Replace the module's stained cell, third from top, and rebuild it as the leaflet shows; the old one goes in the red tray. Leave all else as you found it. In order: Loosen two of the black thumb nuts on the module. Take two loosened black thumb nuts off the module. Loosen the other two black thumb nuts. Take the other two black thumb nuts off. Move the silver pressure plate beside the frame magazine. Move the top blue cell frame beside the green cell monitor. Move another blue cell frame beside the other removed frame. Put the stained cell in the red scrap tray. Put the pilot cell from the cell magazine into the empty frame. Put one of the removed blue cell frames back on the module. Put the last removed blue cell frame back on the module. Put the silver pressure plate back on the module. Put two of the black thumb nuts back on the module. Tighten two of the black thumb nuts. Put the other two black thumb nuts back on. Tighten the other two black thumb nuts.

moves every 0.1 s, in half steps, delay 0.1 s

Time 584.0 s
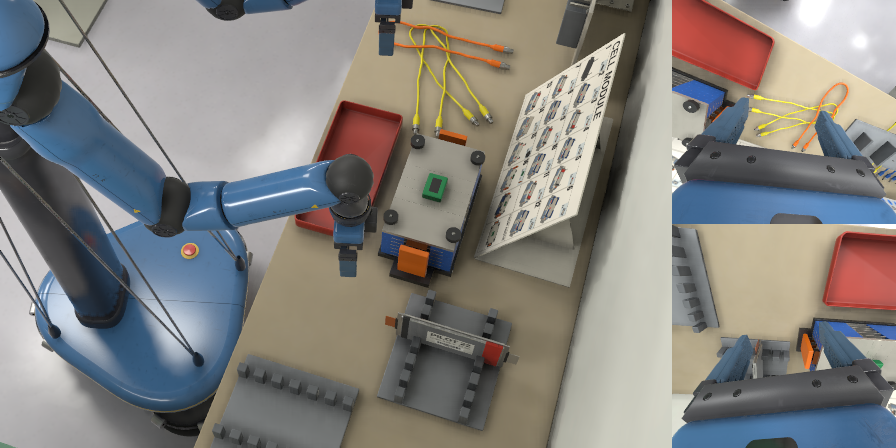C561 R503876446500600500506500600094e427842447 L522869562500600500507500600094e446836558

hold
B502503498
B506511493
B513521486
B519531480
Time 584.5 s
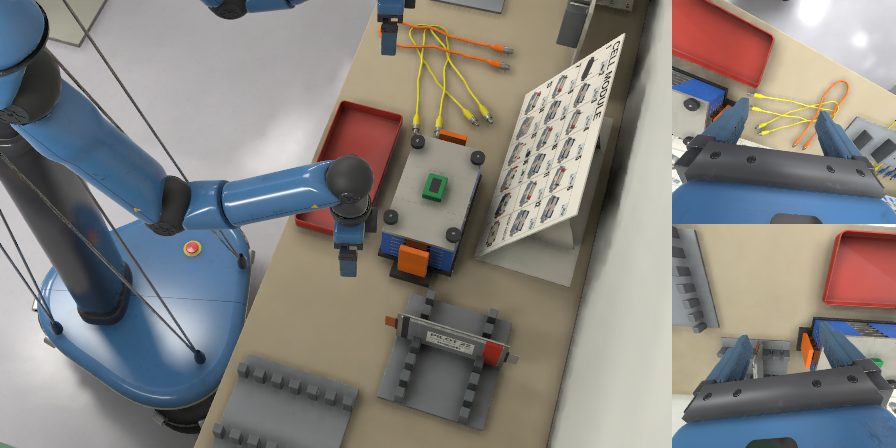C561 R504876446500600501509499600094e429842451 L525868562501600500509499600094e450836561

L507506509 B524539475
B528545470
B531549468
B532551467
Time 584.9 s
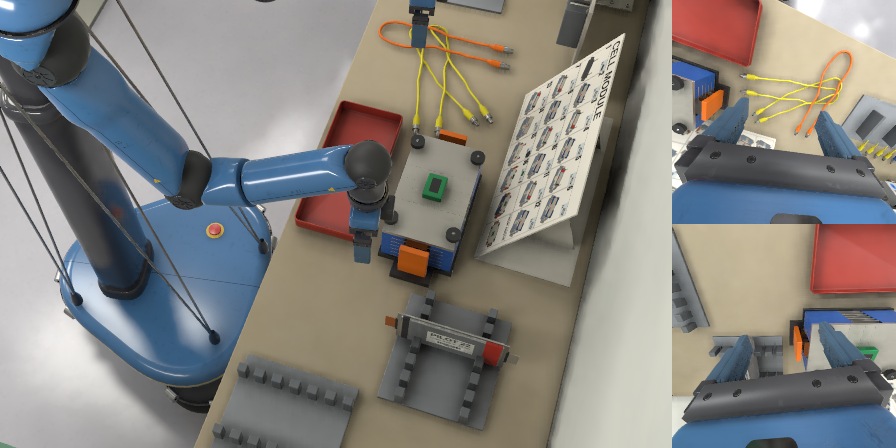C561 R513877455500600500517500598094e438842465 L545869569500600500517500598094e469836573

B531549467
B529546468
B526541472
B521534477
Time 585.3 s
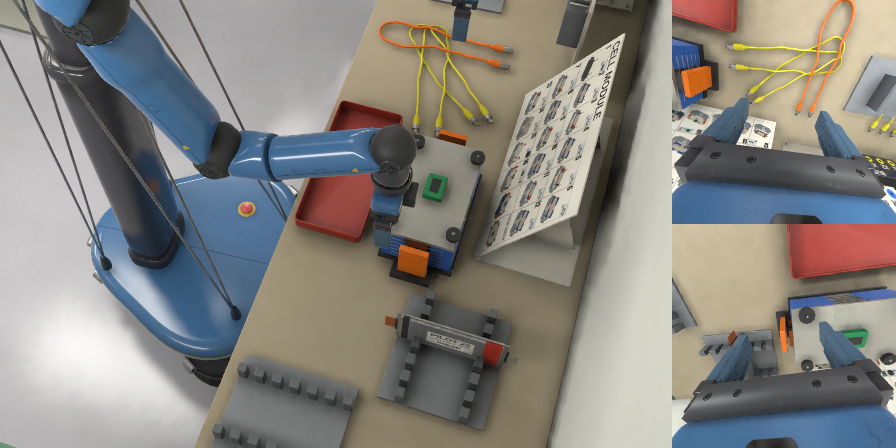C561 R522877461500600500527500596094e448842478 L565869571500600500527500596094e490835583

B515526483
B509516489
B504506495
hold
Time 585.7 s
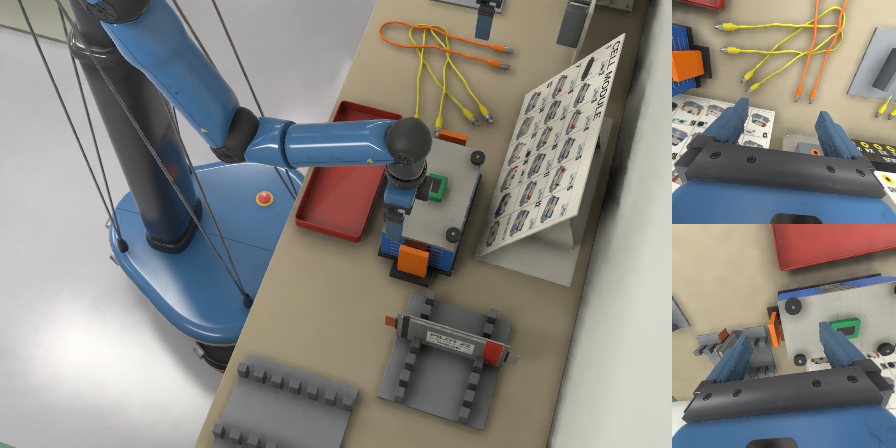C561 R526877463500600500530500595094e452842483 L573869572500600500530500595094e498835586

R493498495
hold
hold
hold
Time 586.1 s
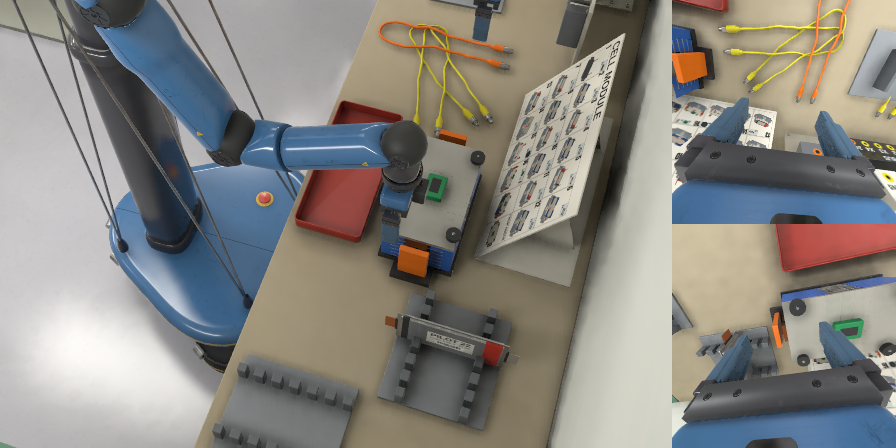C561 R525876462500600500530500595094e452842482 L572869571500600500530500595094e497836586

hold
hold
hold
R498500498500502500460 L498498496500502500460
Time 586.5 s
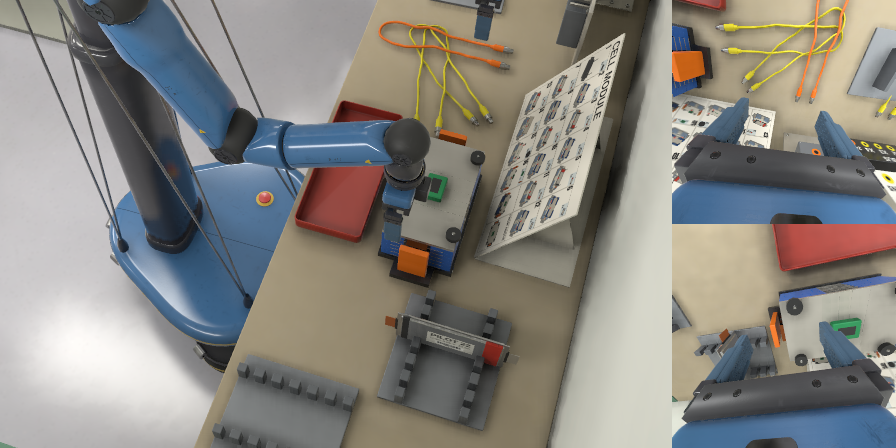C561 R526877463500600500530500595094e452842483 L572869571500600500530500595094e498836586

R498502500500514500460 L499502490500514500460
R498502504500530500460 L498506478500530500460
R499506506500554500500 L496512460500556500500
R497510508500576500460 L494516442500580500460
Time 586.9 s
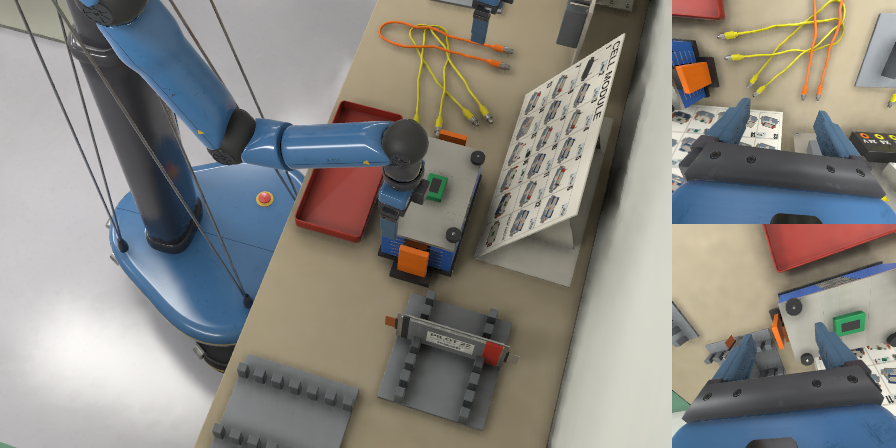C561 R525877463500600500552500585068e452842483 L572870566500600500553500585076e497835584

R495512509500590500469 L493516432500592500462
R497512506500596500500 L492518426500598500500
R497512508500598498500 L492518426500600500500
R495512511500598498500 L494518428500600500500
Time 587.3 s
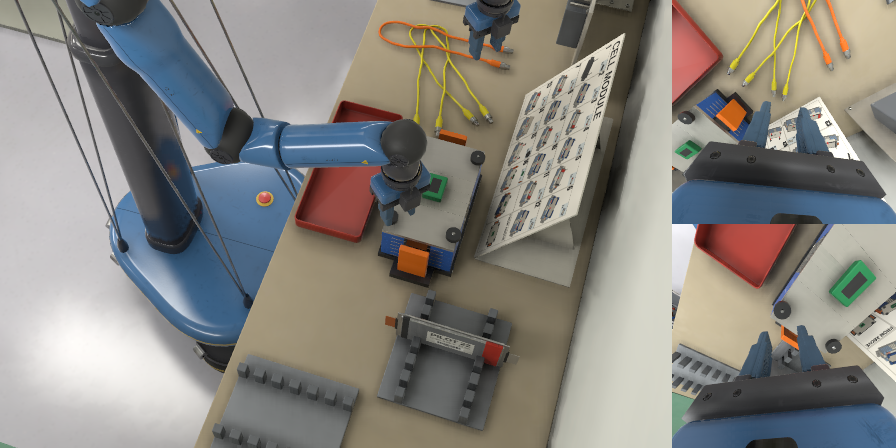C561 R524880465500600500596500529037e450843484 L570875550500600500596500527038e497834577

R495512511500598500500 L494518428500600500500
R497514508500598500500 L492520428498600500500
R497514508500598500500 L492518428498600500500
R495512509500600500500 L492518428500600498500
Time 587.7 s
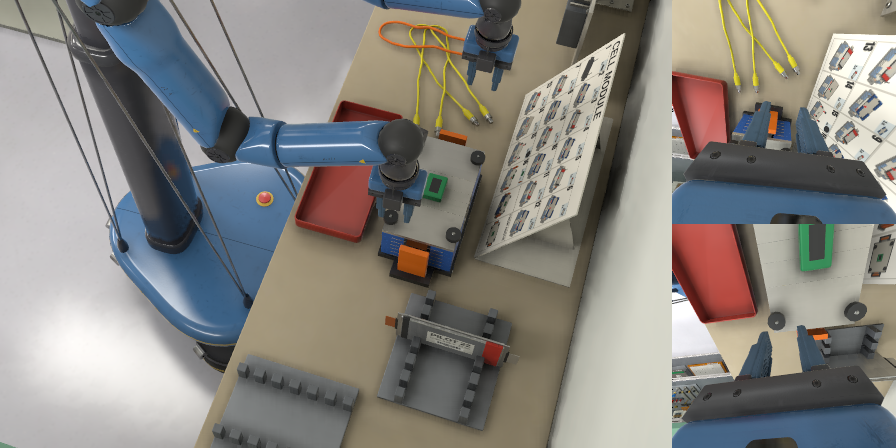C561 R524883467500600500590500456037e448844485 L569879534500600500588501452038e498831570

R495512509500600500500 L492518426500600498500
R495512509500598498500 L492518426500600500500
R495512509500592498500 L492518428500600500500
R497510508500584500500 L492518428498600500500
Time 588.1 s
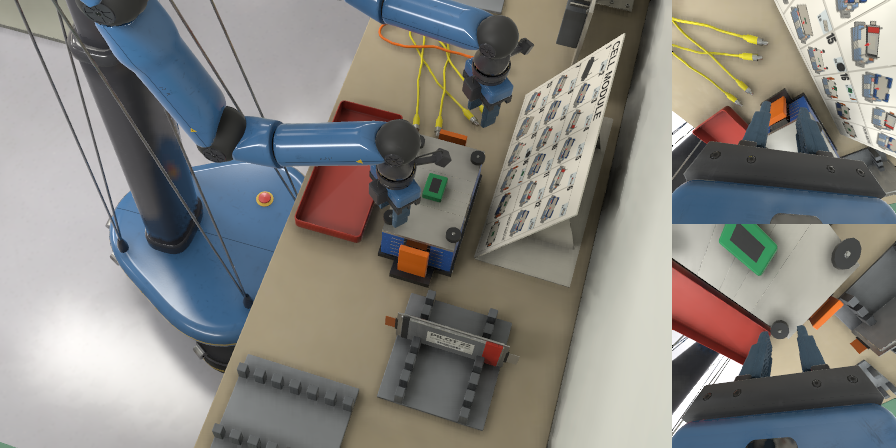C561 R522886469500600500536500407037e446845486 L567883518500600501529501404038e500827562

R499506506500562500500 L494516430498596500500
R498504504500540500500 L495516438500588500500
R498502502500520500500 L495512454500564500500
L497506472498538500500
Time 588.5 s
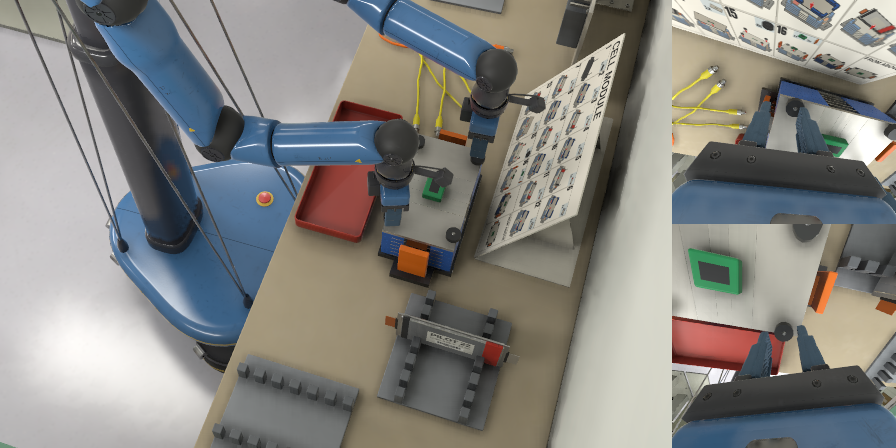C561 R522887470500600500503500400037e446845486 L566887505500600501466501406038e503819553

L499500488498518500500
hold
hold
L498500500500500500500
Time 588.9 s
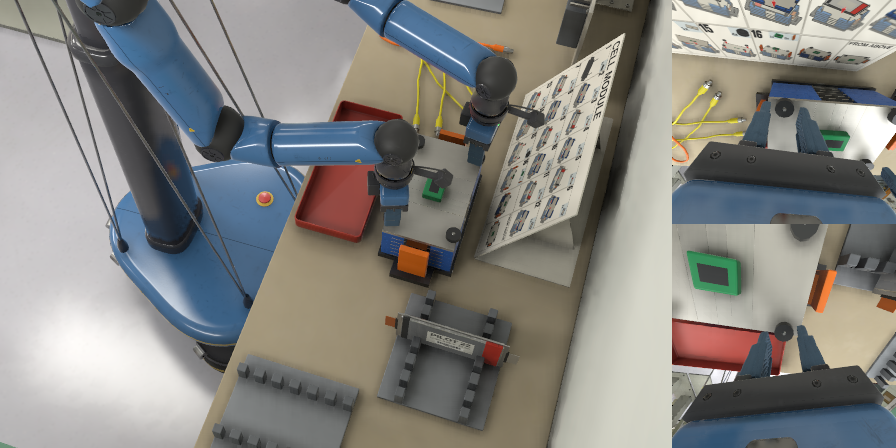C561 R522887470500600500503500400037e446845486 L565887503500600500458500409038e503818552

hold
L500500500
hold
hold
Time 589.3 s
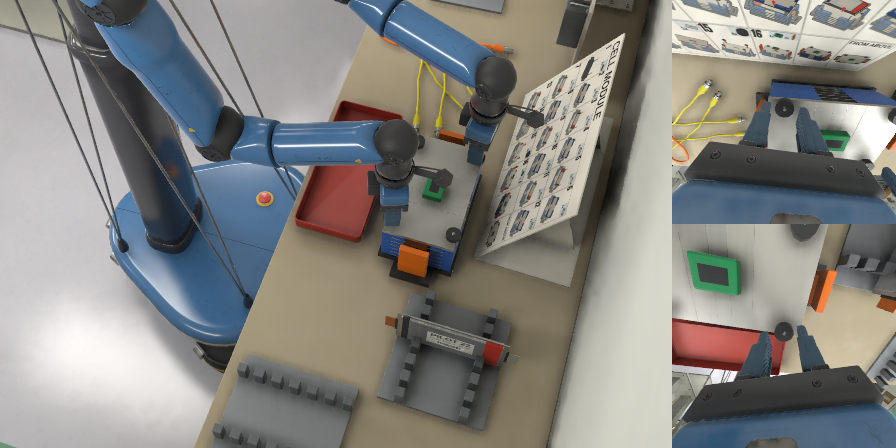C561 R522887470500600500503500400037e446845486 L565887503500600500458500409038e503818552

hold
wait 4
R500502500
R500506500 L500502500
R500512500 L500508500
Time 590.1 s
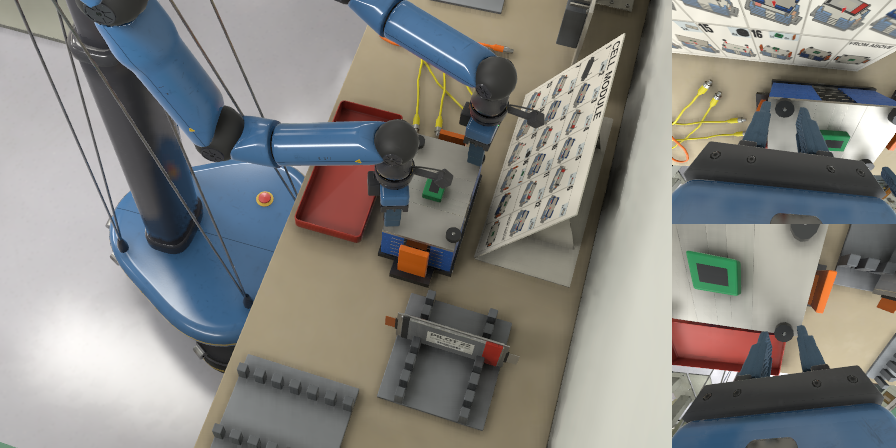C561 R522888470500600500503500400037e446845486 L566888503500600500458500409038e504818552

R500518500 L500514500
R500518500 L500518500
R500518500 L500520500
R500514500 L500516500
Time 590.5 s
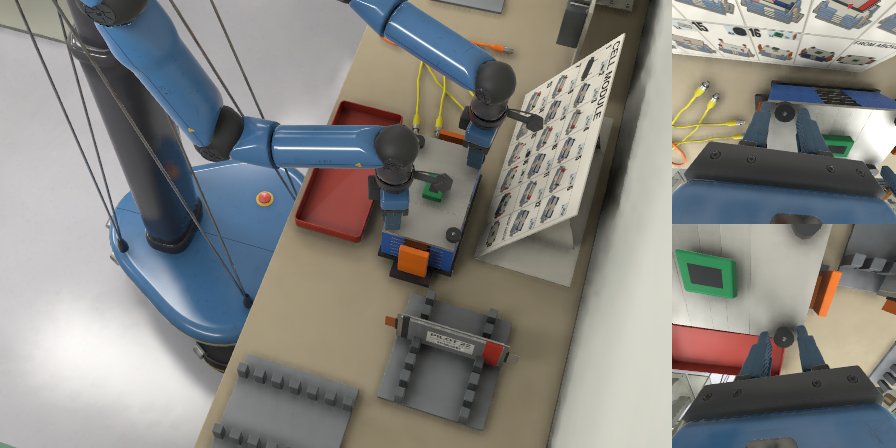C561 R522892470500600500503500400037e445845486 L566892503500600500458500409038e504817552

R498508500 L500510500
hold
hold
R500498502500500500463 L498500500500500500463
hold
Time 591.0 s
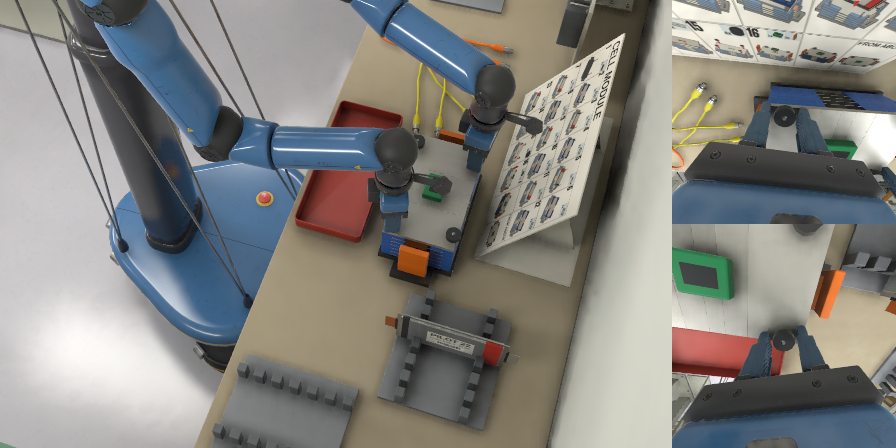C561 R522893470500600500503500400037e445845486 L566893503500600500458500409038e505816551

R500500500 L500500500
hold
hold
hold
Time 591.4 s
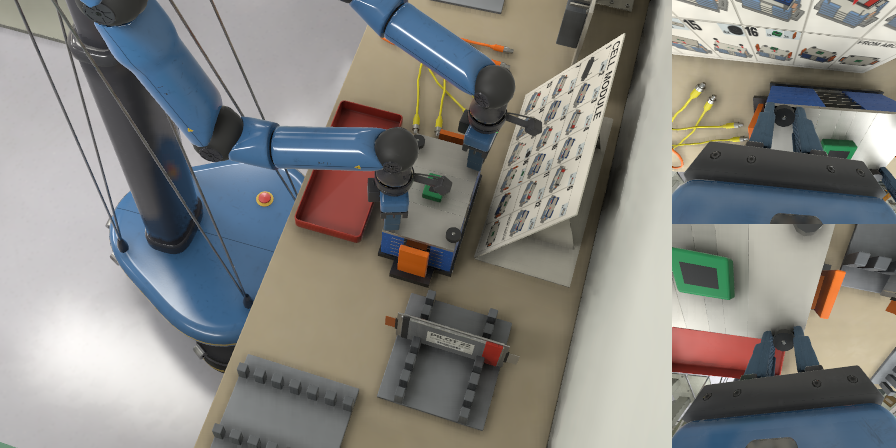C561 R522893470500600500503500400026e445845486 L565893503500600500458500409028e505816551

R500500500500492500500 L500498502500492498500
R500500500500454500500 L500498502500454498500
R500500500500414500500 L500498502500414500500
R500498500500394500500 L500498500500394500500
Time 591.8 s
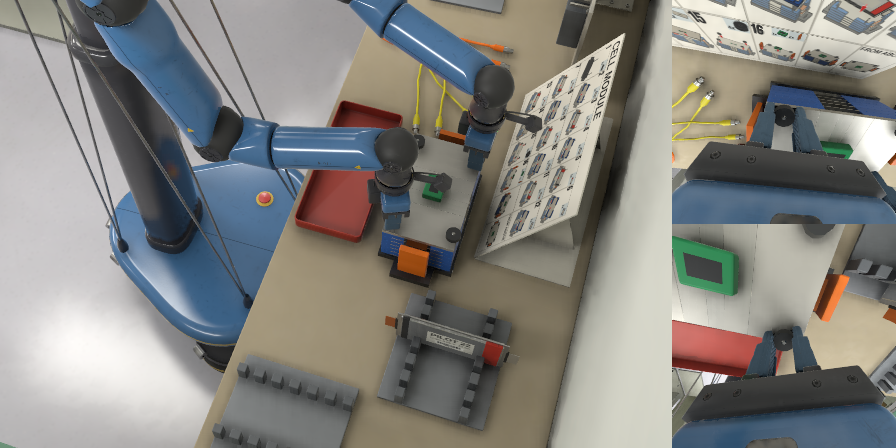C561 R522893470500600500527500404026e445845486 L565893503500600500481500402028e504817551

R500498500500392500500 L500498502500390500500
R500498500500392500500 L500498502500392500500
R500498500500392500500 L500498502500392500500
R500498500500392500500 L500498502500392500500
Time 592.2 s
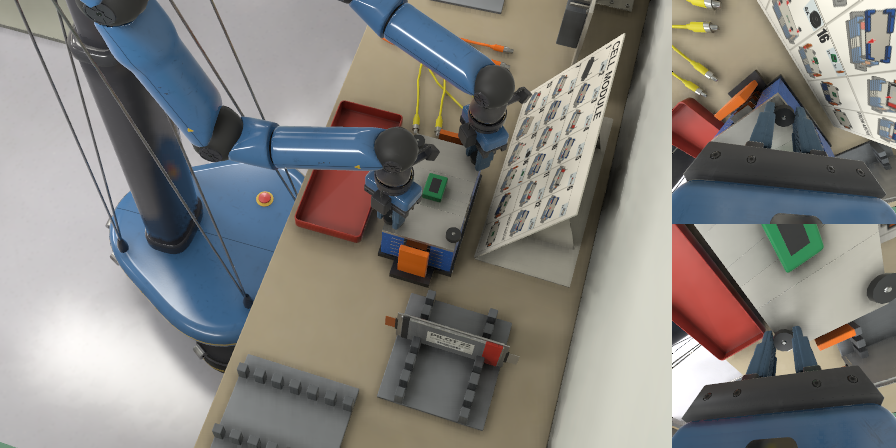C561 R522893470500600500589500455026e445845486 L565893503500600500559500420028e504817551

R502498500500392500500 L500498502500392500500
R502498500500392500500 L500498502500392500500
R502498500500392500500 L500498502500392500500
R502498500500392500500 L500498502500392500500
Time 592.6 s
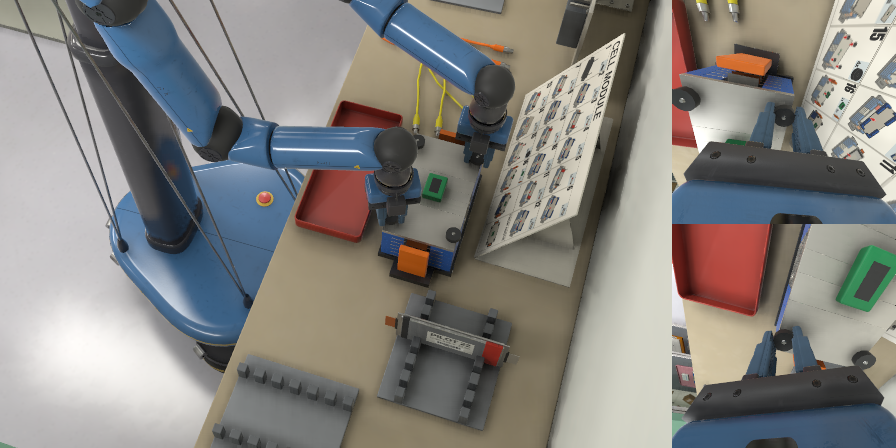C561 R522893470500600500594500535026e445845486 L565893503500600500599500490028e504817551

R502498500500392500500 L500498502500392500500
R502498500500392500500 L500498502500392500500
R502498500500392500500 L500498502500392500500
R502498500500392500500 L500498502500392500500
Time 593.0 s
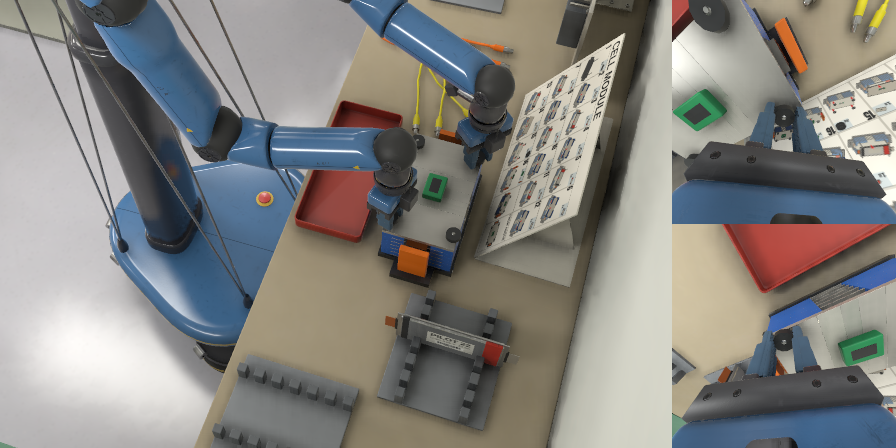C561 R522893470500600500537500593026e445845486 L565893503500600500575500566028e504817551

R502498500500392500500 L500498502502392500500
R502498500500392500500 L500498502502392500500
R502498500500392500500 L500498502500392500500
R502498502498394500500 L500498502500392500500
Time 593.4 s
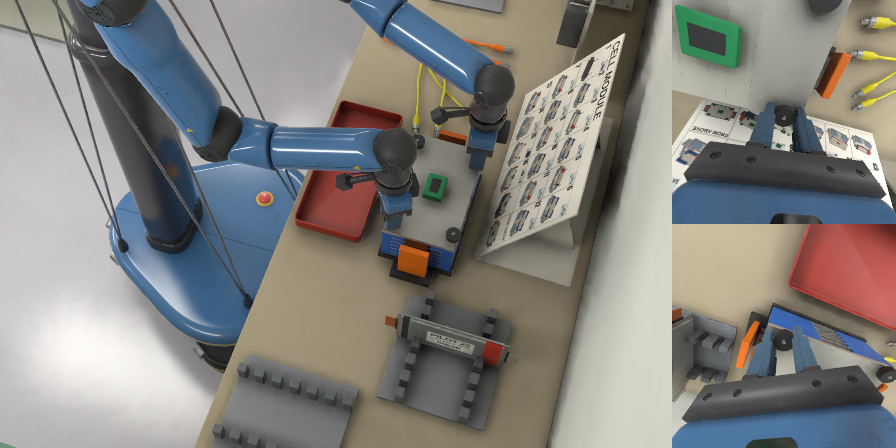C561 R522893470500600501457499590026e445845486 L565893503500600500502500600028e504817551

R502498502498394498500 L500498502502392500500
R502498502500392498500 L500498502500392500500
R502498502500392500500 L500498502500392500500
R502498502500392500500 L500498502500392500500
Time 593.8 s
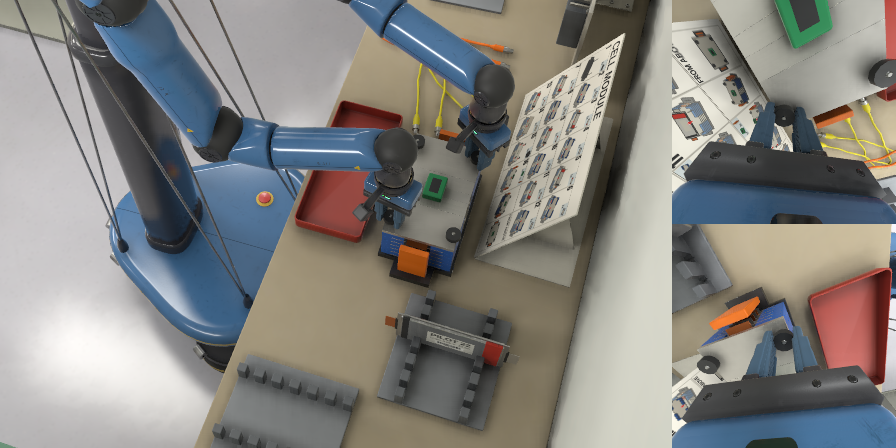C561 R522893470500600500404500530026e445845486 L565893503500600500427500569028e504817552

R502498502500392498500 L500498502500392500500
R502498502500392498500 L500498502500392500500
R502498502500392500500 L500498502500394500500
R500498502500392500500 L500498502500394500500
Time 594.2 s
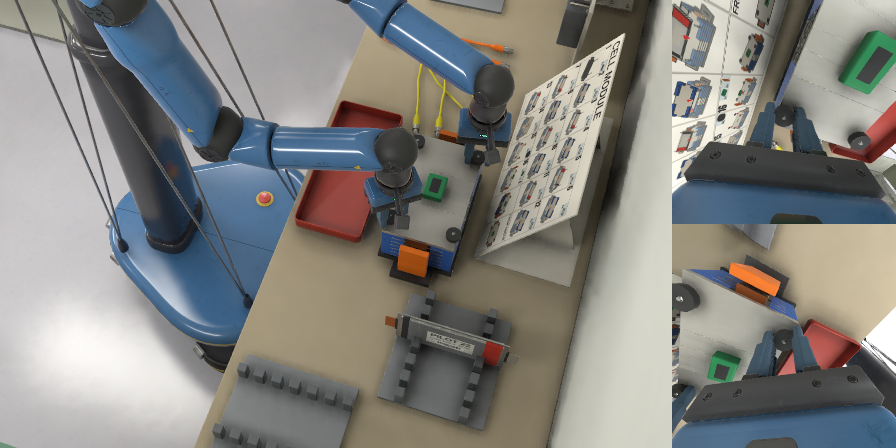C561 R522893470500600500414500450026e445845486 L565893503500600500400500493028e504817552

R500498502500400500515 L500498502500400500515
R500498502500438500511 L500498502500438500509
L500498502500478500500
R500498500500496500500
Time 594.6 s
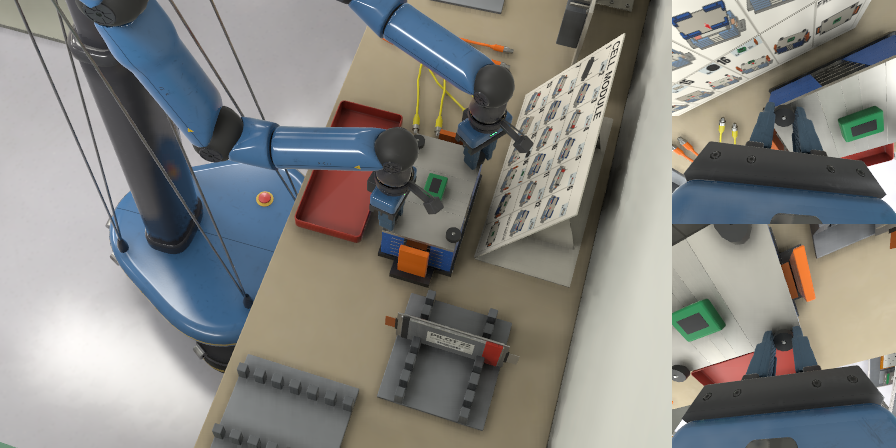C561 R522893470500600500456500410026e445845486 L565893503500600500421500439028e504817552

hold
L500498500
hold
R500500500
